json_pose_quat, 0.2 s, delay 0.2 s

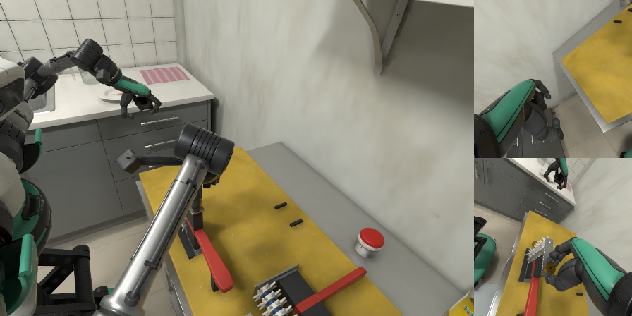R 428 -197 219, -1 -1 -100, 33 95 -1, 18, tips 14 27 124, 24 61 126, 6 61 125, -10 41 57, -22 41 52. L 417 218 210, 0 0 -100, -100 0 0, 28, tips 16 -17 107, 16 -77 107, 6 -44 74, -10 -40 66, -22 -39 60. Base. Camera 299 -564 613, 42 69 -59, 87 -49 6
{"right": {"position": [0.428, -0.197, 0.219], "rotation": [0.002, -0.165, -0.986, 0.004], "gripper": 0.018, "thumb": [0.014, 0.027, 0.124], "index": [0.024, 0.061, 0.126], "middle": [0.006, 0.061, 0.125], "ring": [-0.010, 0.041, 0.057], "little": [-0.022, 0.041, 0.052]}, "left": {"position": [0.417, 0.218, 0.210], "rotation": [0.000, 0.706, -0.708, 0.001], "gripper": 0.028, "thumb": [0.016, -0.017, 0.107], "index": [0.016, -0.077, 0.107], "middle": [0.006, -0.044, 0.074], "ring": [-0.010, -0.040, 0.066], "little": [-0.022, -0.039, 0.060]}, "base": [0.000, 0.000, 0.000]}

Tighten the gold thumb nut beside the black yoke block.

{"right": {"position": [0.431, -0.194, 0.219], "rotation": [0.002, -0.594, -0.804, 0.001], "gripper": 0.003, "thumb": [0.018, 0.047, 0.118], "index": [0.022, 0.050, 0.122], "middle": [0.006, 0.053, 0.122], "ring": [-0.010, 0.042, 0.057], "little": [-0.021, 0.041, 0.052]}, "left": {"position": [0.417, 0.219, 0.210], "thumb": [0.016, -0.018, 0.107], "index": [0.016, -0.076, 0.108], "ring": [-0.010, -0.040, 0.065], "little": [-0.021, -0.039, 0.060]}}
